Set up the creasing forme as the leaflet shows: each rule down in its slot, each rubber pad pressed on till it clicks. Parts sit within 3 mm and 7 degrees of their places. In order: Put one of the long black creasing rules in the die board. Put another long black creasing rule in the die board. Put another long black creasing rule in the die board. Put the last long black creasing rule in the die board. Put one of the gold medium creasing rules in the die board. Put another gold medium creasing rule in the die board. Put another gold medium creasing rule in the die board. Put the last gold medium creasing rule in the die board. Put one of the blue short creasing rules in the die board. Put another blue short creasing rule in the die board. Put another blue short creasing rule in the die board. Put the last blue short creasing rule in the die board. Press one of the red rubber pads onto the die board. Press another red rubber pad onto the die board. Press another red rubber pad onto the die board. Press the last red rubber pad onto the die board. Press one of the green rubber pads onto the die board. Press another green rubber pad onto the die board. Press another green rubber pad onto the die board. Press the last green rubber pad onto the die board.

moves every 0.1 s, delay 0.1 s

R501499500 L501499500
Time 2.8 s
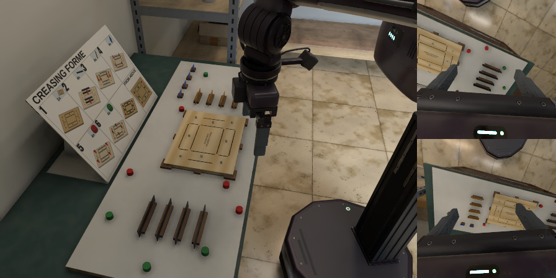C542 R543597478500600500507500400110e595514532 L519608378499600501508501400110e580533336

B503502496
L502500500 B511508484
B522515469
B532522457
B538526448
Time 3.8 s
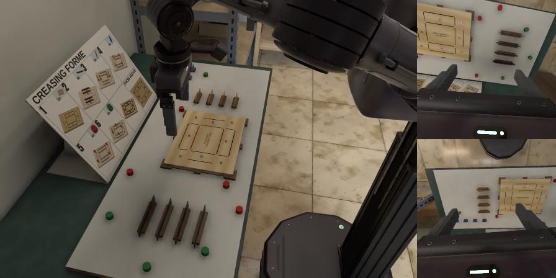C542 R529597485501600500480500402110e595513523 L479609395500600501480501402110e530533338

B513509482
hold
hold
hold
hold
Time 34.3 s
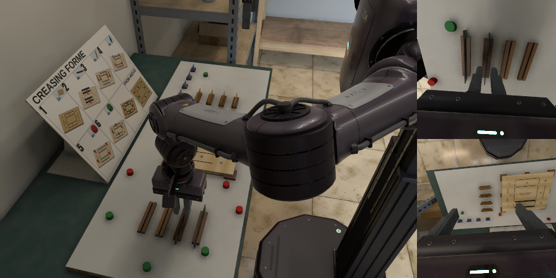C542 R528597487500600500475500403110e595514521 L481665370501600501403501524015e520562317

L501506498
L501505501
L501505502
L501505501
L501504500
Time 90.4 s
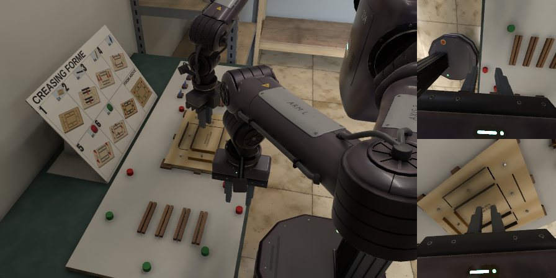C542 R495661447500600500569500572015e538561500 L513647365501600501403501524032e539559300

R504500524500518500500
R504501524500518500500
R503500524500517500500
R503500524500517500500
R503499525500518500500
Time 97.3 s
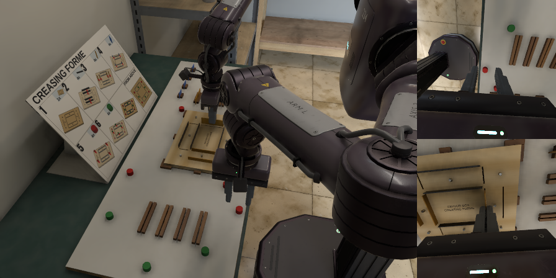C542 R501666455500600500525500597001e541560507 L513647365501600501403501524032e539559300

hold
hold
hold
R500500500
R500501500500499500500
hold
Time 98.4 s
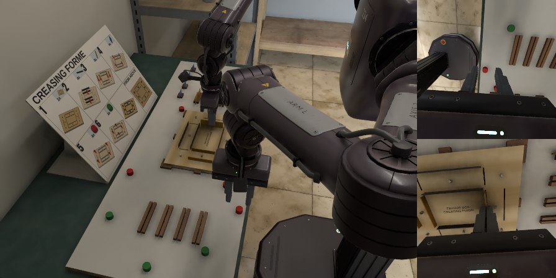C542 R500668455500600500524500597001e541561506 L513647365501600501403501524032e539559300

R501502501
R501503501
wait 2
R501502502
R502500502500501500500
hold
R502500503
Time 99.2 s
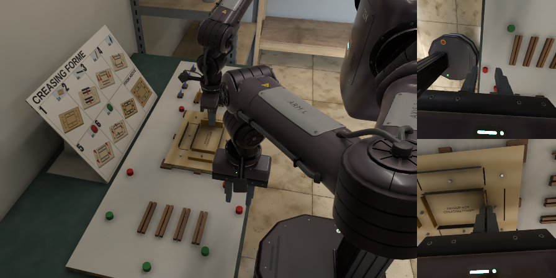C542 R501668455500600500525500597001e541561506 L513647365501600501403501524032e539559300

hold
hold
hold
hold
R501502501
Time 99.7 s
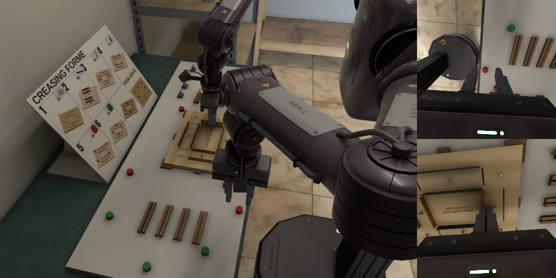C542 R501668455500600500525500597001e541561507 L513647365501600501403501524032e539559300

R501504501
R502505502
R502505502
R502505502
R501504502
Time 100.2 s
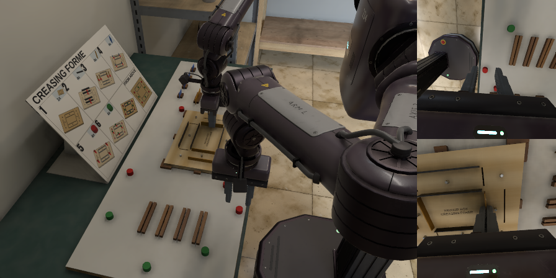C542 R501670455500600500525500597001e541563507 L513647365501600501403501524032e539559300

R501502502
hold
hold
R501500502501500500514
R501499502501500500508
hold
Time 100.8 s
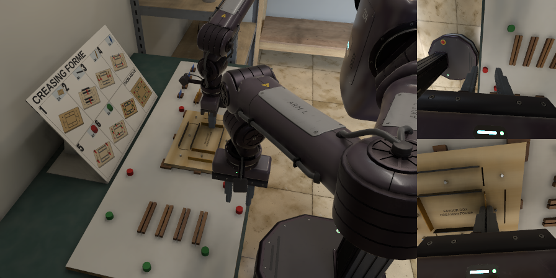C542 R501671455500600500525500597001e541563506 L513647365501600501403501524032e539558300

hold
hold
hold
hold
R501494501
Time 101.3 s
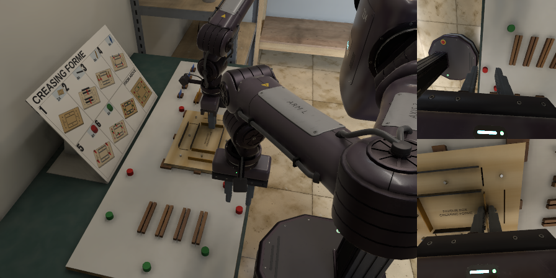C542 R501671455500600500525500597008e541563506 L513647365501600501403501524032e539559300

R501488501500500500507
R501485502500501500500
R501485503500504500500
R500487507500509500500
R498489511500513500500
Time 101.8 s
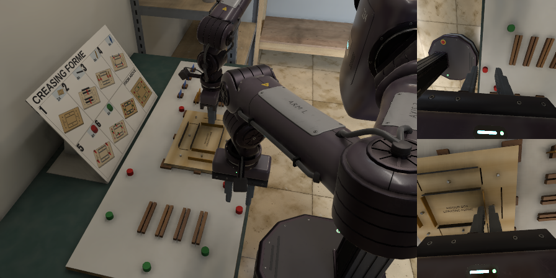C542 R501665456500600500528500596010e542560508 L513647365501600501403501524032e539559300

R496491515500516500500
R495493518500518500500e505498508
R496496519500518500500
R497498517500517500500
R497499516500517500500
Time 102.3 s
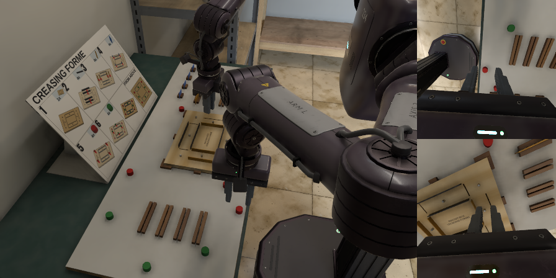C542 R498661464500600500556500583015e545559513 L513647365501600501403501524032e539559300

R496499515500518500500
R496500515500518500500
R497500515500517500500
R497499515500517501500
R496499515500518501500
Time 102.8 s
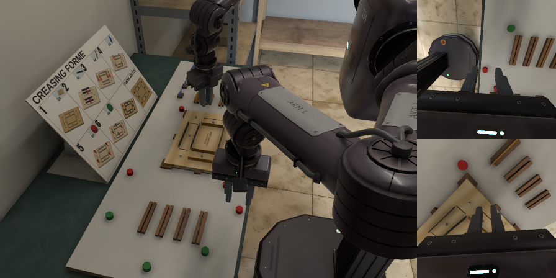C542 R495661473501600500580499560015e548561517 L513647365501600501403501524032e539559300

R496499515500518500500
R496499515500517500500
R497500516500517500500e502501503
R497500516500518500500
R497500516500518500500
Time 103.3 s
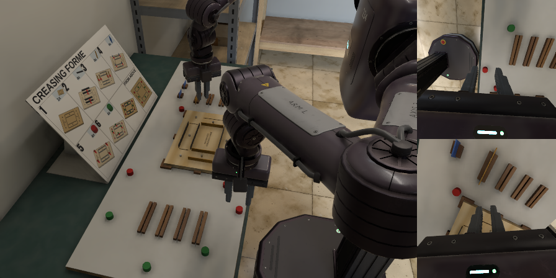C542 R493661481500600500596500529015e550563520 L513647365501600501403501524032e539558300

R498501517500517500500
R497501518500517500500
R496502518500517500500
R496506518500517500500
R497509518501516500500
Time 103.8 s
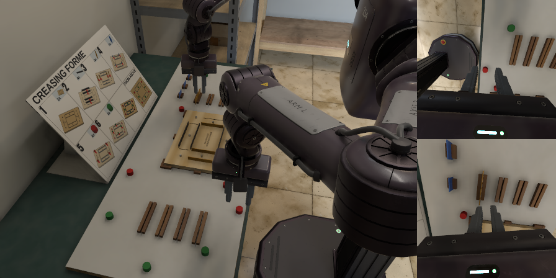C542 R490662491500600500600500495015e552565523 L513647365501600501403501524032e539558300

R497509516501512501500
R498507512500508501500
R500507506
R500506500500501500500
R500506499
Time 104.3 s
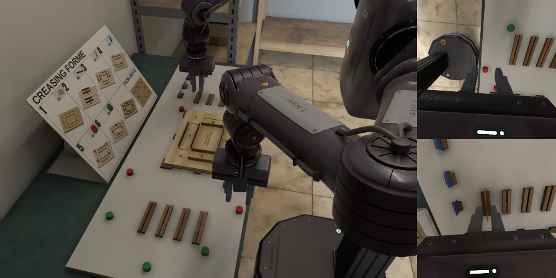C542 R489667499500600500597500475015e553568524 L513647365501600501403501524032e539558300

R501506500
R502505500
R502504500
R501503501
R501503501
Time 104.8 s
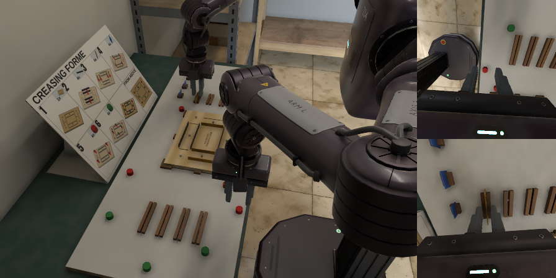C542 R489670498500600500597500475015e552570523 L513647365501600501403501524032e539558300

hold
R501500500
R501499500500500500485
hold
hold
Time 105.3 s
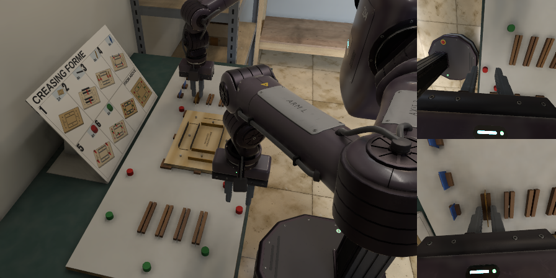C542 R489671498500600500597500475015e552571522 L513647365501600501403501524032e539558300

hold
hold
hold
hold
hold
R501494500
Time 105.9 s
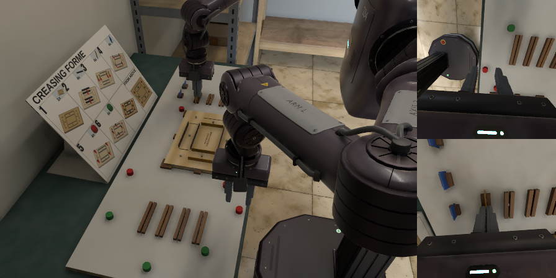C542 R489671498500600500597500475001e552571522 L513647365501600501403501524032e539558300

R501488500
R501485499500497500500
R503483498500492500500e500488500 Le498498502
R506483493500488500500 Le499503500
R508484489500484500500
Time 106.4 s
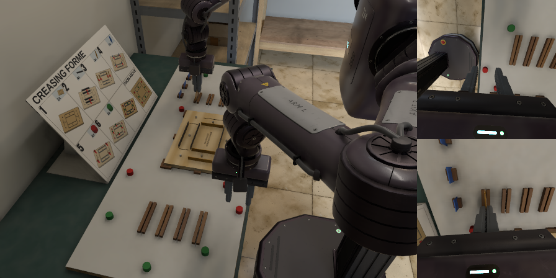C542 R489664497500600501599500483001e553567523 L513647365501600501403501524032e539558300

R508487485500482500500
R508491485500483500500
R508496486500483500500
R507499487499482500500
R507500488499482500500
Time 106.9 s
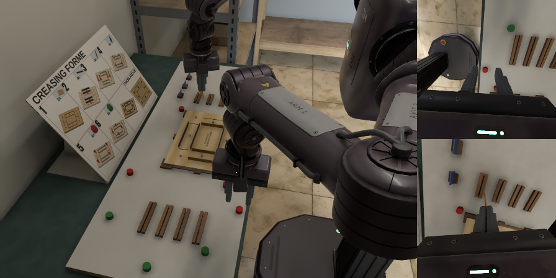C542 R493659489500600501599500517001e553563523 L513647365501600501403501524032e539559300

R507500490500483500500
R507499490500483500500
R506498488500483500500e496494495
R506498488500483500500
R506499489500482500500
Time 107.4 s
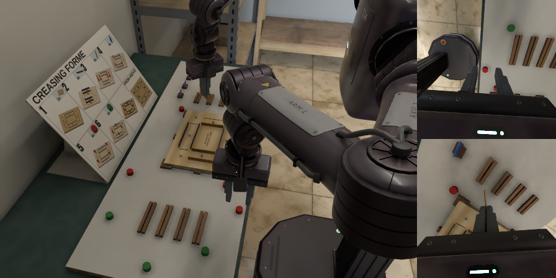C542 R495659482500600500587500549001e552561522 L513647365501600501403501524032e539559300

R507500489500482500500
R506499489500483500500
R506498489500483500500
R507498488499482500500
R507499487499482500500
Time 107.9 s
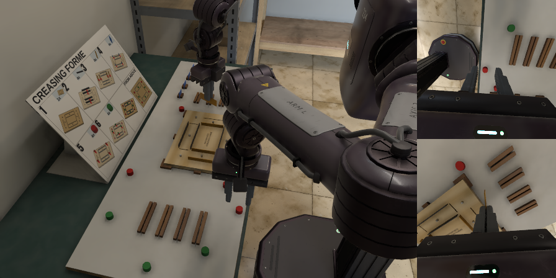C542 R498659476500600500566500575001e550559520 L513647365501600501403501524032e539559300

R507500488500483500500
R507502487500483500500e494496491
R507504486500483500500
R507506487500485500500
R506507489500488501500
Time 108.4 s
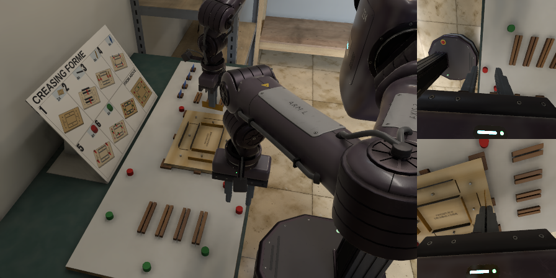C542 R502660468500600500537500593001e548557516 L513647365501600501403501524032e539559300

R505507492500491501500
R504505495500494500500
R502504498
R501505500
R501505500
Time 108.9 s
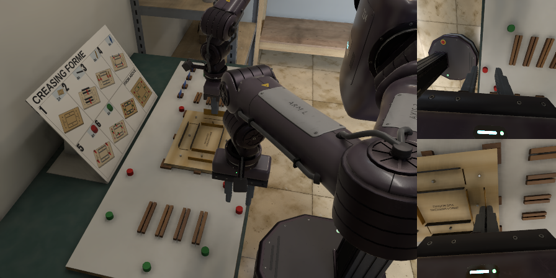C542 R503664464500600501525499597001e546558514 L513647365501600501403501524032e539559300

R501504500
R501503500
R502502501
R502502501
R501502501
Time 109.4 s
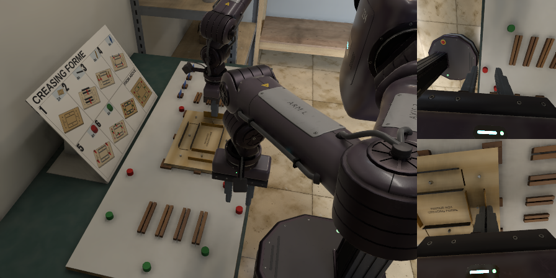C542 R503666464500600500526500597001e545560514 L513647365501600501403501524032e539559300

hold
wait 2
R502500500500499500500
R502501500
hold
hold
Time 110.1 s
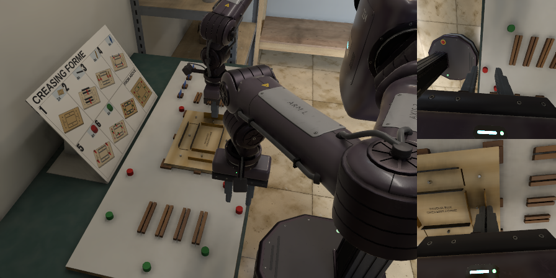C542 R503667464500600500525500597001e545560513 L513647365501600501403501524032e539559300

hold
R501500500
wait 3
R501500501
R501501500
R502502500
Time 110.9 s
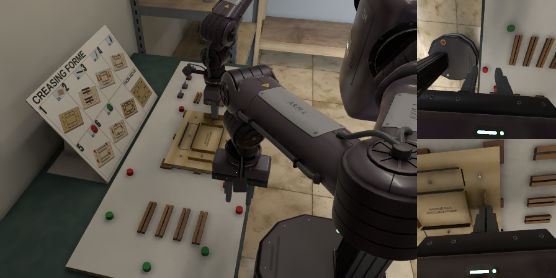C542 R503668464500600500525500597001e545561513 L513647365501600501403501524032e539559300

hold
hold
hold
R501502500
R501504500
R502504501
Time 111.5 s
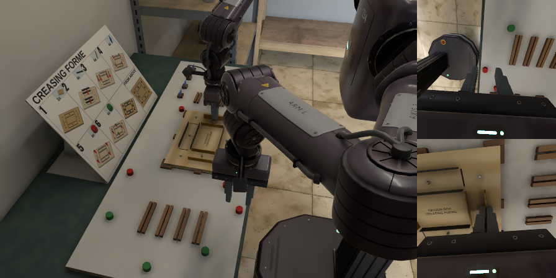C542 R503669464500600501525499597001e545561513 L513647365501600501403501524032e539559300

R502504501
R502505501
R502505500
hold
hold
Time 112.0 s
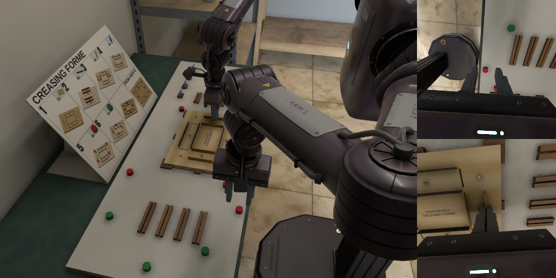C542 R503670464500600501525499597001e545562513 L513647365501600501403501524032e539559300

hold
R502503501499500500514
R502501501499500500508
hold
hold
hold
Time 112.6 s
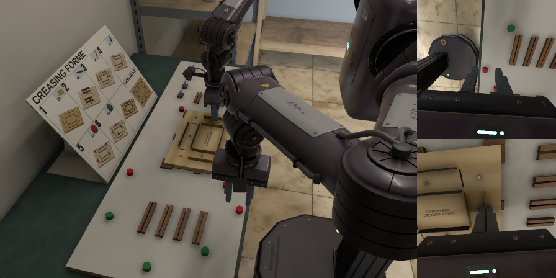C542 R503670464500600500525500597001e545562513 L513647365501600501403501524032e539559300

hold
hold
R501494500
R501489501500500500507
R501486502500501500500
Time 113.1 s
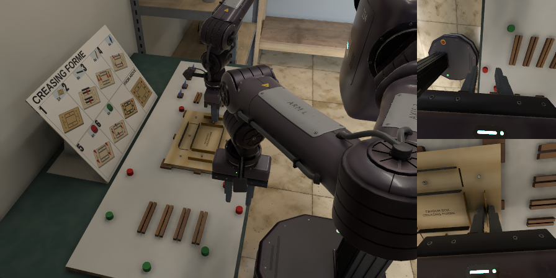C542 R503670464500600500525500597008e545562513 L513647365501600501403501524032e539559300

R500485503500503500500
R496486507500509500500
R492488511500514500500
R489491515500516500500e501496501
R487493516500517500500
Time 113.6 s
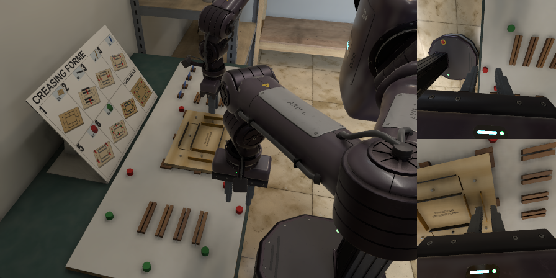C542 R501662467500600500537500593015e547559515 L513647365501600501403501524032e539559300

R488496516500518500500
R490499515500518500500
R490499514500518500500
R491499514500517500500
R491499514500517501500
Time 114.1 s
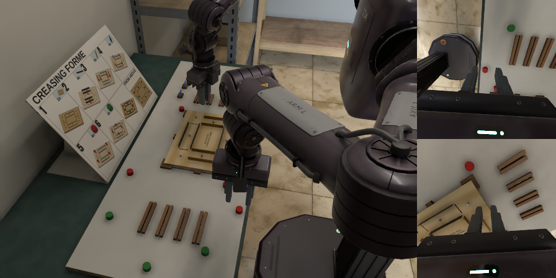C542 R494661475500600500566500575015e548560517 L513647365501600501403501524032e539559300

R491499513500518501500
R491500513500518500500
R491501513500517500500
R491501513500517500500
R491500514500518500500
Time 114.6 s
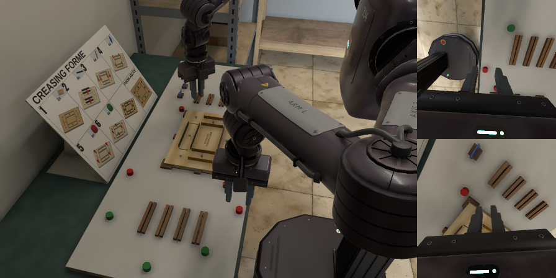C542 R488661483500600500588500548015e548562517 L513647365501600501403501524032e539559300

R490500514500518500500
R490500515501517500500
R489499515501517500500
R489499514500518501500
R489501515500518501500
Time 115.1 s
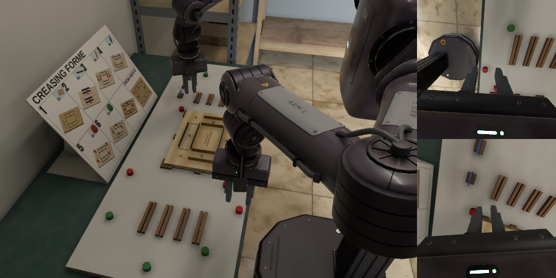C542 R482661491501600500599499516015e547565516 L513647365501600501403501524032e539559300

R489503517500517500500
R488506517500516500500
R488510515500515500500
R491510513500513500500
R494508510500509501500
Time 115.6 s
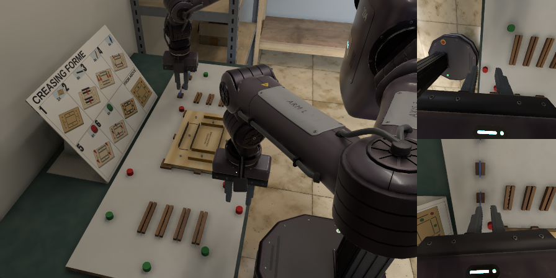C542 R475664500501600500599499483015e544570512 L513647365501600501403501524032e539559300

R497506505500504501500
R500506501
R502506500
R502506501
R501504501
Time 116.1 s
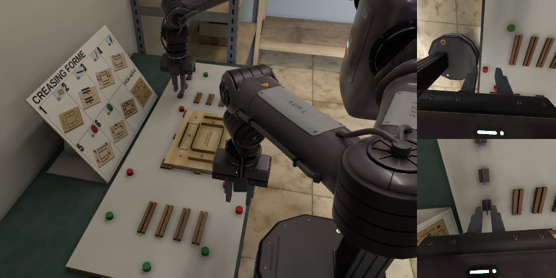C542 R473669502500600500597500475015e543573510 L513647365501600501403501524032e539559300

R501503500
R502503500
R502503500
hold
R502500500
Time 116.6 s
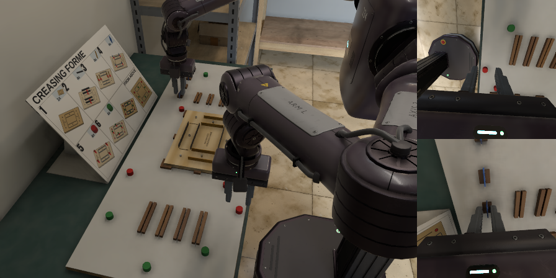C542 R472671502500600500597500475015e542574509 L513647365501600501403501524032e539559300

R502500500500501500485
hold
R502499500500500500500
hold
hold
